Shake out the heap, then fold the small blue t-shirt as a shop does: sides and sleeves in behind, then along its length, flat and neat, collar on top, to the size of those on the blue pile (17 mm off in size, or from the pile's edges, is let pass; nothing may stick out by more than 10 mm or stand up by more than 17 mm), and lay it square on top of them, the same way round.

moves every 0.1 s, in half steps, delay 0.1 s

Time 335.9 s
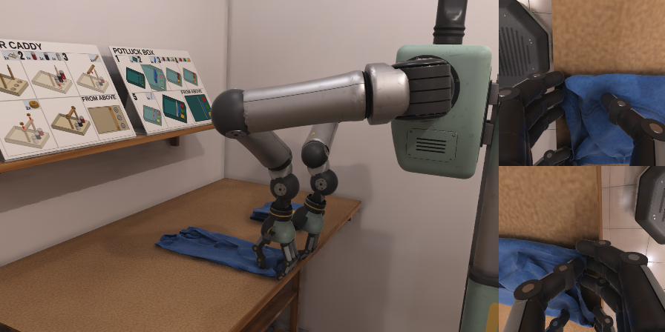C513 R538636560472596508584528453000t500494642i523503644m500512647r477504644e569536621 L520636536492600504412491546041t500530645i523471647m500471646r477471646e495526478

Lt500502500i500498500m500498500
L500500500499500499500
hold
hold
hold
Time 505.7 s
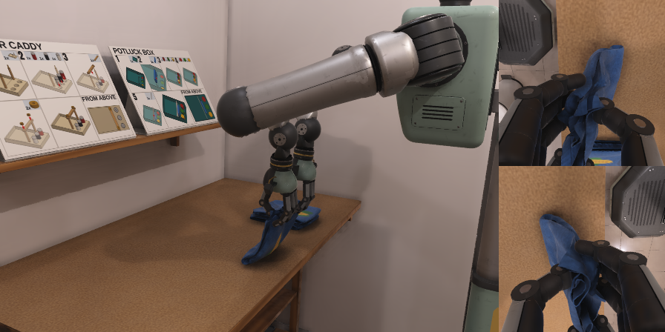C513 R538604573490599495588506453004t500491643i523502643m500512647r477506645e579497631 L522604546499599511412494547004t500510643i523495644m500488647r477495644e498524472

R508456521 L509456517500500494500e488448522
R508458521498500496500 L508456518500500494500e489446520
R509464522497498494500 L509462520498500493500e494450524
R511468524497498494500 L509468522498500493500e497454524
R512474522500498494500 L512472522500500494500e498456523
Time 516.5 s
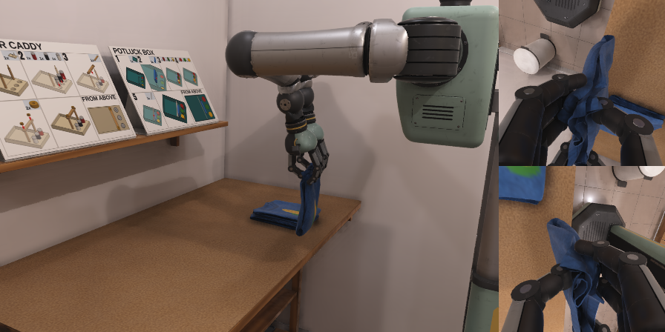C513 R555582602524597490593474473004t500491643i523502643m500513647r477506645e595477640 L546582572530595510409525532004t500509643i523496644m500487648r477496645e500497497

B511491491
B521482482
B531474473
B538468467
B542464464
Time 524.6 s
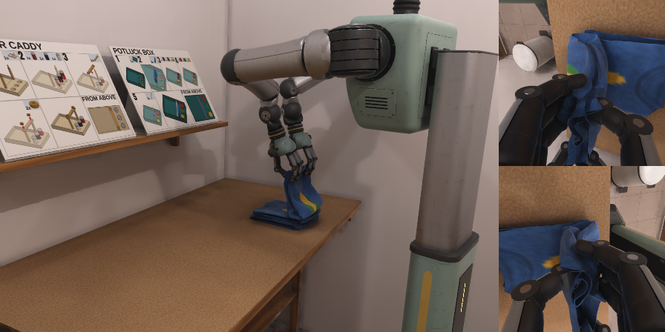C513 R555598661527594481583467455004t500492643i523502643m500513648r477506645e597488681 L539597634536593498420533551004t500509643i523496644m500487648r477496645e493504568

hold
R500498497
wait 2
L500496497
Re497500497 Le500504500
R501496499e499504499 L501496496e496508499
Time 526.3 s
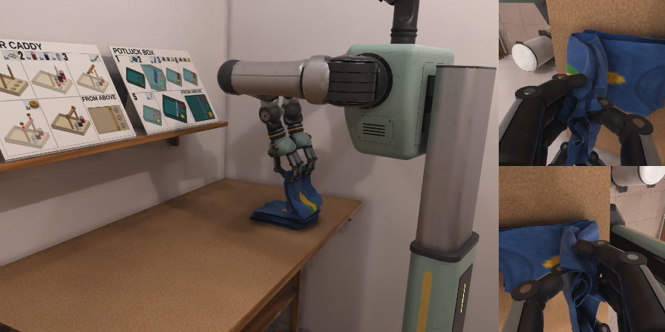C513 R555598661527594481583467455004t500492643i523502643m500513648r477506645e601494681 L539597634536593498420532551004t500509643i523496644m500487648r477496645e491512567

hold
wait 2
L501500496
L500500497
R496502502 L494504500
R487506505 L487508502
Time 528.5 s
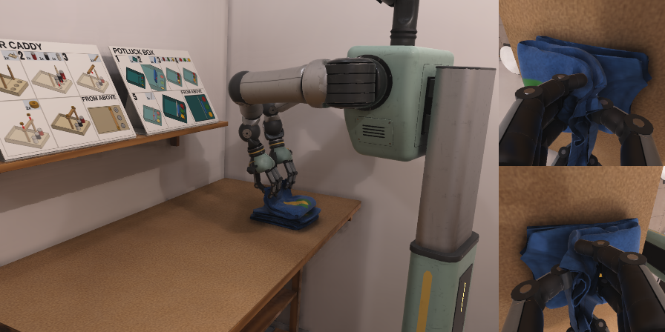C513 R538615670526594476584466458004t500492643i523502643m500513648r477506645e583507673 L522615642537593496420534550004t500509643i523496644m500487648r477496645e499519575

R493510502 L493510502
R499504499
L498500496
hold
R500498497
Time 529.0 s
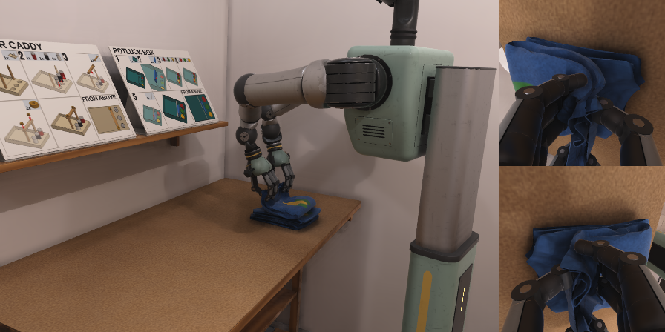C513 R537618671525594476584466458004t500492643i523502643m500513648r477506645e581510672 L520618643537593495420534549004t500509643i523496644m500487648r477496645e502521577

hold
hold
L503500497
L504500496
hold
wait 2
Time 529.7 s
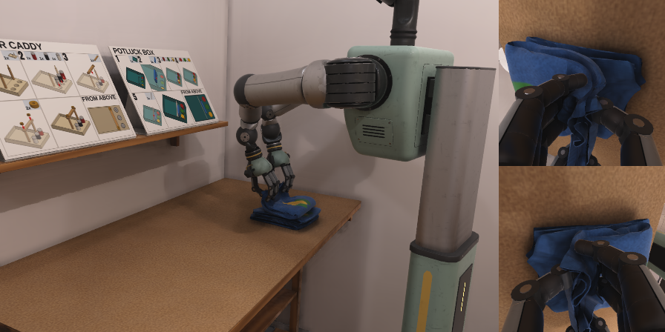C513 R536618671525594476584466458004t500492643i523502643m500513648r477506645e580510672 L521618643537593495420534549004t500509643i523496644m500487648r477496645e502521577

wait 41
R501500496499500499500
R504502496 L503500494499500499500
R505504494497500497500 L504504493498502496500
R505506494498500496500 L505506494498502496500
R504508496498500496500 L505508494497500497500
R504508496496500496500 L505510494496500496500
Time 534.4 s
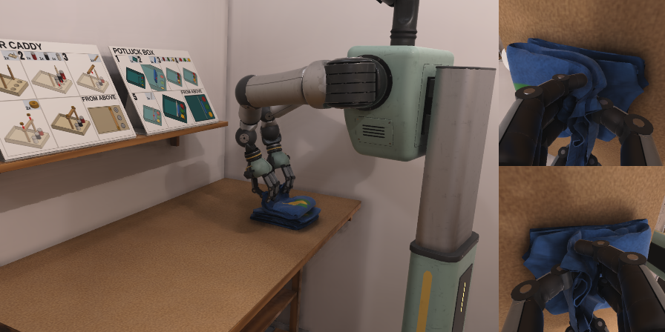C513 R537619670527593474584464459004t500492643i523502643m500513648r477506645e579511670 L521619643539592494421536550004t500509643i523496644m500487648r477496645e504522578

R505510494 L504510496
R507512496499498499500 L503510497499500499500
R506510497499500499500 L503510494499500499500
R504508496499500499500 L504508496
R504508496 L503508494499502499500
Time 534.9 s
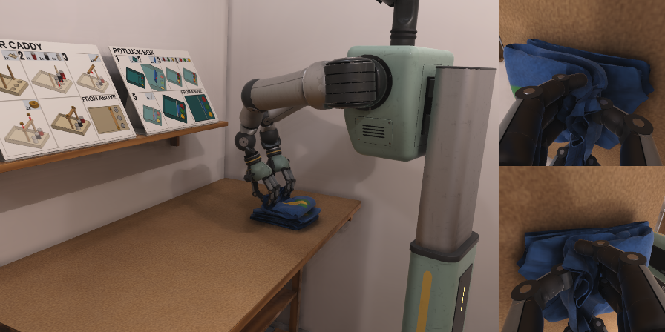C513 R538622670529591472583461460003t500492643i523502643m500513648r477506645e577514669 L522622643541591491422540549004t500509642i523496644m500487648r477496645e508524581

R503506494500500497500 L503506494m500513495
R501504496 L503504494
R501502496500500500500
R504502496
hold
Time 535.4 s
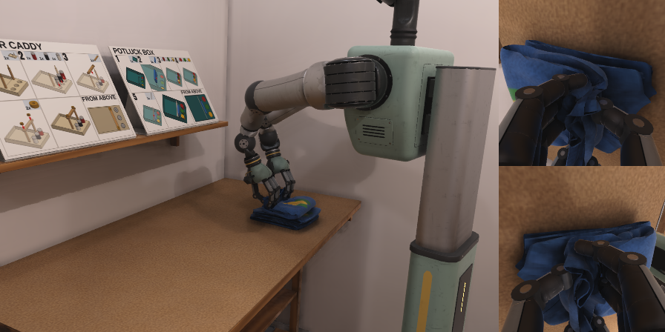C513 R538624670531591471582460460004t500492642i523502643m500513648r477506645e575516667 L522624643541591491423540549004t500508642i523496644m500487648r477496645e510526582

hold
hold
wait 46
R505492494501500501500 L505492491501498501500
R507480493504500504500 L508480491503498503500
R510468493506500505500 L510468490504498507500
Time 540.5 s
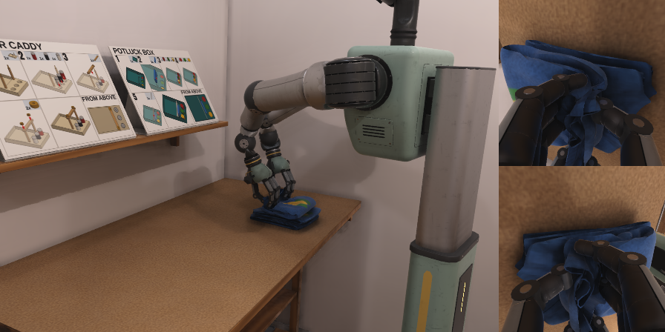C513 R538623670530591471583460460004t500492642i523502643m500513648r477506645e577515668 L522623643541591491422540549004t500508642i523496644m500487648r477496645e509525581

R514458491507502507500 L514460488506500508500
R517456488507502504500 L517456488506500505500
R518460487 L519458488504500501500
R521462487504500498500 L524462487503500500500
R524464487504500498500 L525466485503500500500
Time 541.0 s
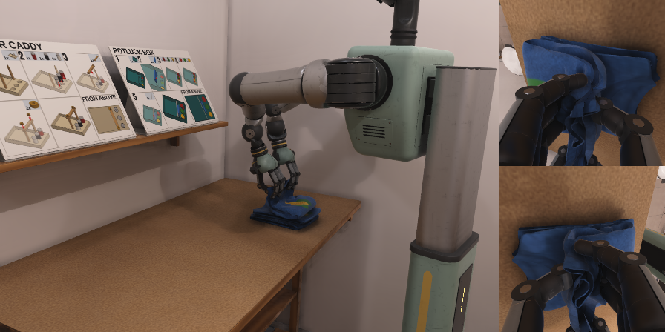C513 R541615668526594476584466458003t500492642i523501643m500513648r477506645e586506675 L525615641537593495420534550004t500508642i523497644m500487648r477496645e498519574

R525464485504500498500 L528466485
R529466483504502498500 L529466483
R531466482 L531468482503500500500
R531468482503500500500 L529468481
R529470483504500498500 L528468482
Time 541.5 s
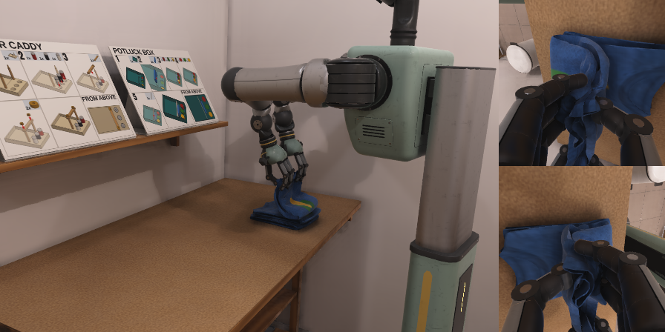C513 R548605665526594479583467456004t500492642i523501643m500513648r477506645e595500679 L533606638536593497420533551004t500508642i523497644m500487648r477496645e493516569

R531472482e520478505 L526468484501502499500e494478495
R532472483e520468502 L528468485e496468496
R533472485501500499500e521462501 L531470482e496476499
R535472483501502499500e523472502 L532470481501500499500e494486495
R535474480 L530472479
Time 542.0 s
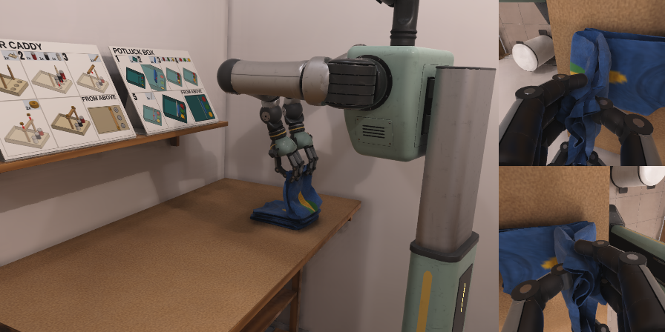C513 R557597661527595482583468455004t500492642i523501643m500513648r477506645e602492681 L541597634537593498421532552004t500509642i523497644m500487648r477496645e491510567

R535476480 L532472481501502499500
R533478482501500499500 L532476481
R535480483 L531478482
R531482485500502500500 L529482483
R524486487 L524484487
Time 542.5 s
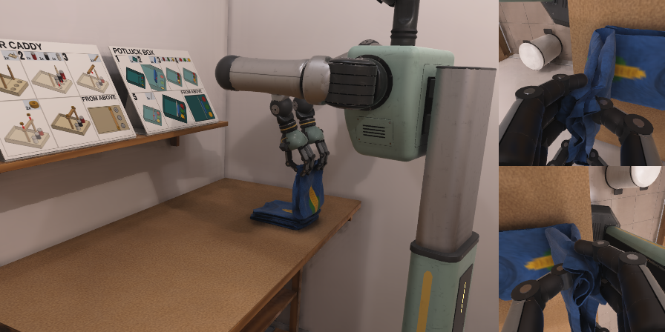C513 R565592657527595482583468454004t500492642i523501643m500513648r477506645e611489683 L549590630537593499421532552004t500509642i523497644m500487648r477496645e490508565

R517492488 L518488490
R508496491
hold
R500498497
hold
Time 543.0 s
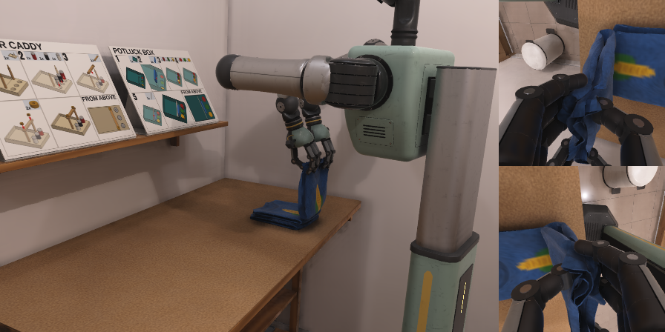C513 R570589655527595482582468453004t500492642i523501643m500513648r477506645e615488684 L553588628537593499421532552004t500509642i523497644m500487648r477496645e490508565

hold
hold
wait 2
R499504499 L496502499
R494510500 L490506502
R489512503 L485512505
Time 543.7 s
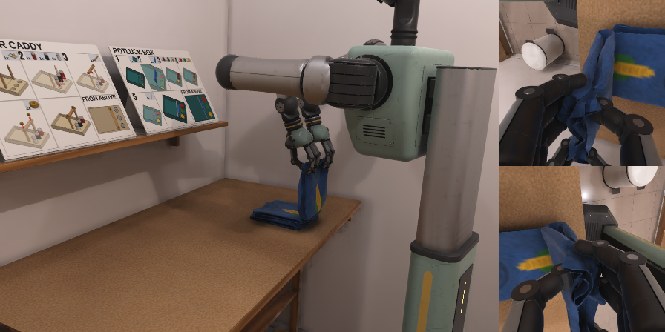C513 R570590655527595482582468453004t500492642i523501643m500513648r477506645e615488684 L553588628537593499421532553004t500509642i523497644m500487648r477496645e490508565

R483510506 L480514506
R476510508 L479514508
R473510508501498499500 L478512509
R473510508500498500500 L476512508
R475510509 L478514506
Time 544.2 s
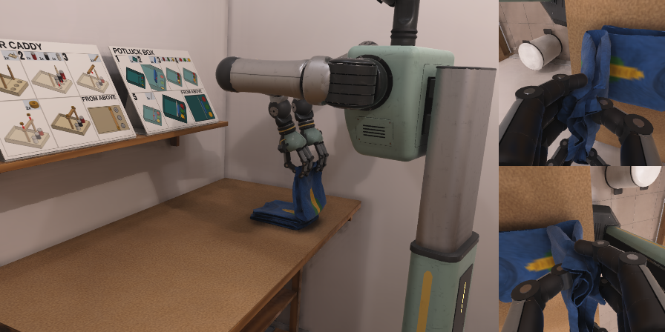C513 R564594657528594482583467454004t500492642i523501643m500513648r477506645e609490683 L547592631537593499421533553004t500509642i523497644m500487648r477496645e490509566

R478512509 L479516508499498501500
R479514508 L480516506
R479514508499498501500 L482516505
R479514508 L482516505
R480516506 L482516505
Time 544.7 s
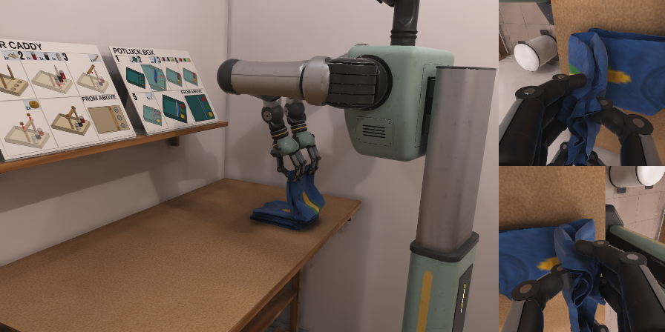C513 R558598661527594481583467455004t500492642i523501643m500513648r477506645e603493682 L541597633537593498421533552004t500509642i523497644m500487648r477496645e491511567

R482516505500500503500e476506491 L483518503499498501500
R483516506 L483518503
R483516506499500501500 L483518503
R485520505 L482520505
R483520503499500501500 L482522505
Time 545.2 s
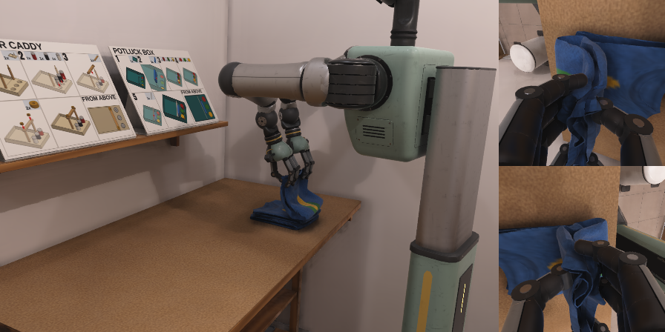C513 R553603663526594480583467456004t500492642i523501643m500513648r477506645e598495680 L536603635537593498420533551004t500509642i523497644m500487648r477496645e492513568

R483518503 L483522506
R485518505499498501500 L486520506
R485520505499498501500 L485520505
R485520505499500501500 L483520503499498501500
R485518505 L485520505
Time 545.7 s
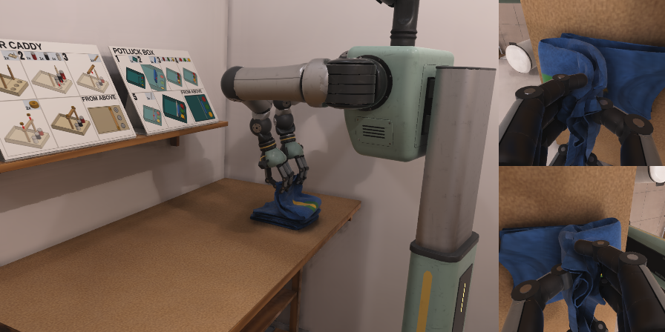C513 R548608665526594479584467457004t500492642i523501643m500513648r477506645e593499678 L532608637537593498420533551004t500509642i523497644m500487648r477496645e493516570

R485520505499500501500 L485520505499500501500
R485520505497500500500 L485522505
R485520505 L486520506499500499500
R486520503499500501500 L485518505
R487518505499500501500 L486518503
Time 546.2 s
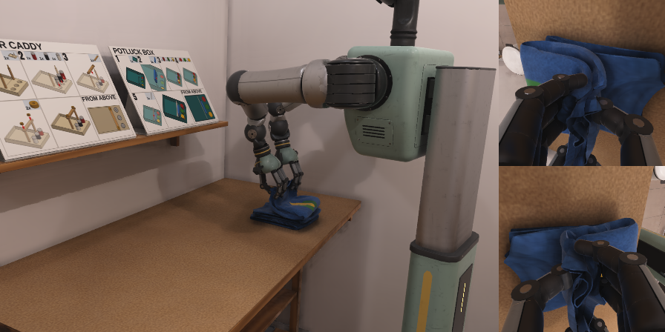C513 R543615667526594477584466458004t500492642i523501643m500513648r477506645e588504676 L527615640537593496420534549004t500509642i523497644m500487648r477496645e497519573

R490514502 L490514502
R494508500500500500500 L494508500
R499502499 L497502497
L500500497
hold
hold
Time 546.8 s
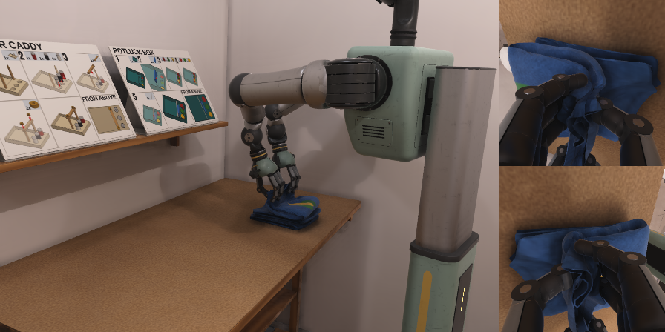C513 R542618668525594476584466458004t500492642i523501643m500513648r477506645e585507674 L525618641537593496420534550004t500509642i523497644m500487648r477496645e499520574

R497502500 L499502499
R493506502499500501500 L494506500499500501500
R490508502 L490510502
R490510505 L487510505499500501500
R489510506 L486510503
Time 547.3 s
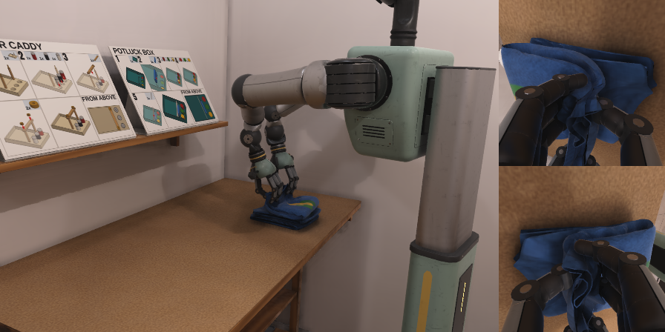C513 R540620669525594475584466458004t500492642i523501643m500513648r477506645e584508674 L523620642536593495420534549004t500509642i523497644m500487648r477496645e501521576

R490510505499500501500 L489510503
R493508502e487522491 L492508500500500500500
R494506500e488522492 L496504499
Re490514493 L499500499499500501500
hold
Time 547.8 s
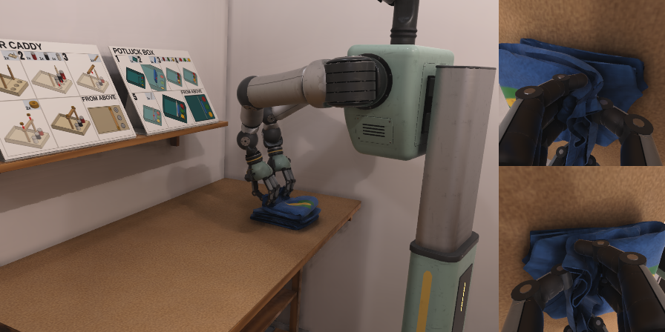C513 R537623670524593474585466459004t500492642i523501643m500513648r477506645e581512672 L521623643536593494420534549004t500509642i523497644m500487648r477496645e505522579

L500496497
hold
hold
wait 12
R499496499502500504500t500509496i500501500r500496498 L500498497503500506500t500491496i500501500m500512496r500502499
R497496500505502510500t500503499i500505502m500492497r500500499 L497496497505500510500t500497499i500497501m500507497r500498500
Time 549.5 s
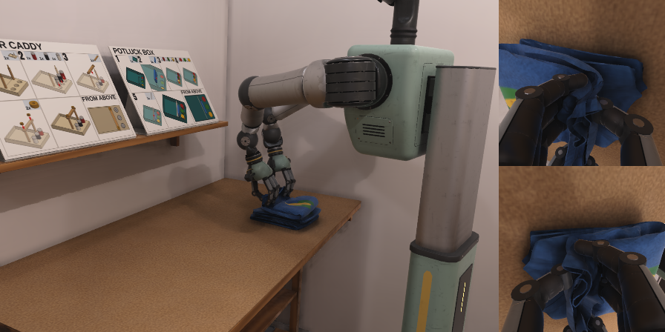C513 R537622670524593474585466459004t500492642i523501643m500513648r477506645e581513672 L521622643536593494420534549004t500509642i523497644m500487648r477496645e506522579

R496496502506502511500t500494502i500512503m500500499r500507501 L496496499506498511500t500506502i500490503m500499499r500491502
R494496500506502511500i500510503m500499499r500505501 L494496500506498511500t500505502i500492502m500501499r500493502
R494496500505502510500t500491502i500510502m500503499r500508501 L494496500505498510500t500509502i500489502m500497499r500490501
R494496500503502508500t500494502i500504501m500501499r500503501 L493496502503498508500t500506501i500496500m500499499r500496500
R493496502504500507500t500493501i500505500m500504499r500505500 L494498500504500507500t500506500i500495500m500496499r500495500
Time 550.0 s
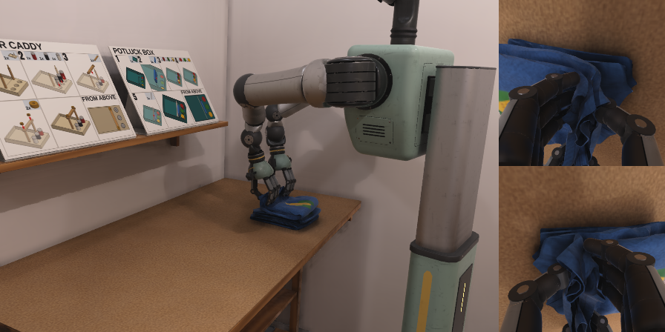C513 R536622671515596478587476456010t500486644i523512646m500514647r477513646e587511676 L519622644527596498416524549010t500514644i523488646m500486647r477488646e502521577

R494496503504500507500t500498500i500502500m500501500r500501500 L492498500504500507500t500502500i500499500m500499500r500498500
R493496502504500507500t500496500i500505500m500504500r500504500 L490496499503498506500t500504500i500496500m500496500r500495500
R492498500503502506500t500499499i500502500m500501500r500501500 L492496500503498506500t500502500r500498500
R492498503503502506500t500496500i500505500m500505500r500504500 L492496500504500507500t500505500i500494500m500494500r500495500
R492498503504500507500t500499500i500501500m500501500r500501500 L490498502504500507500t500502500i500498500m500498500r500498500
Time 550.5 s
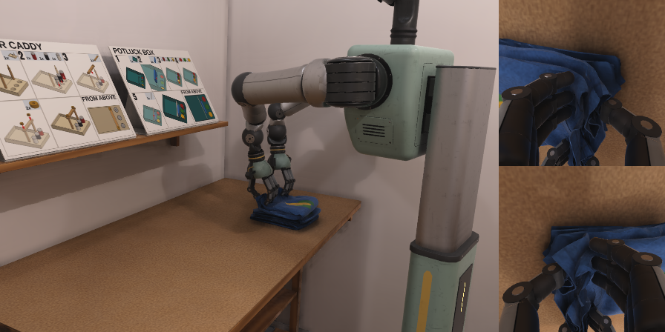C513 R533622672509598481588483455020t500480645i523518647m500518646r477518647e590510678 L517622645521598501415518549020t500520645i523482646m500482646r477482646e501520576

R492496503504500507500t500496500i500504500m500504500r500505500 L490498502503500506500t500504500i500496500m500496500r500495500
R493496502503502506500t500498500i500501500m500501500r500502500 L490498502503498506500t500502500i500498500m500498500r500498500
R492496503503502506500t500495500i500505500m500505500r500505500 L490496502504498507500t500505500i500495500m500495500r500495500
R490496502504500507500t500499500i500501500m500501500r500501500 L490498502504500507500t500502500i500498500m500498500r500499500
R490498502504500507500t500496500i500504500m500504500r500504500 L490498502503500506500t500505500i500496500m500496500r500496500
